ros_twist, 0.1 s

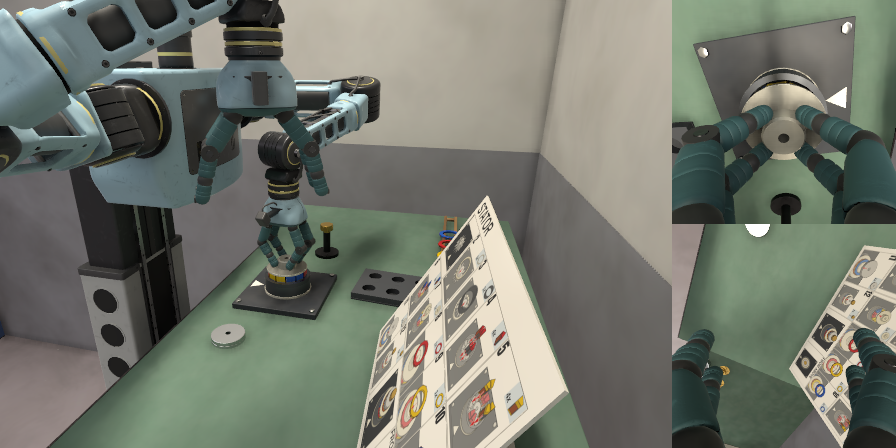R 341 -305 321, 0 0 -100, 88 47 0, 112, tips 19 -66 131, 19 66 131, -19 66 131, -19 -66 131. L 252 -2 78, 0 0 -100, -99 16 0, 17, tips 19 17 130, 19 -17 130, -19 -17 130, -19 17 131. Base. Camera 538 -751 451, -22 91 -35, 97 24 0

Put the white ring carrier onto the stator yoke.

right_twist: {linear: {x: 0.000, y: 0.000, z: 0.000}, angular: {x: 0.00, y: 0.00, z: 0.00}}
right_gripper: {position: 0.112}
right_thumb: {thumb_x: 0.000, thumb_y: 0.000, thumb_z: 0.000}
right_index: {index_x: 0.000, index_y: 0.000, index_z: 0.000}
right_middle: {middle_x: 0.000, middle_y: 0.000, middle_z: 0.000}
right_ring: {ring_x: 0.000, ring_y: 0.000, ring_z: 0.000}
left_twist: {linear: {x: 0.000, y: 0.000, z: 0.000}, angular: {x: 0.00, y: 0.00, z: 0.00}}
left_gripper: {position: 0.026}
left_thumb: {thumb_x: 0.000, thumb_y: 0.000, thumb_z: 0.000}
left_index: {index_x: 0.000, index_y: 0.000, index_z: 0.000}
left_middle: {middle_x: 0.000, middle_y: 0.000, middle_z: 0.000}
left_ring: {ring_x: 0.000, ring_y: 0.000, ring_z: 0.000}
cmd_vel: {linear: {x: 0.000, y: 0.000}, angular: {z: 0.00}}
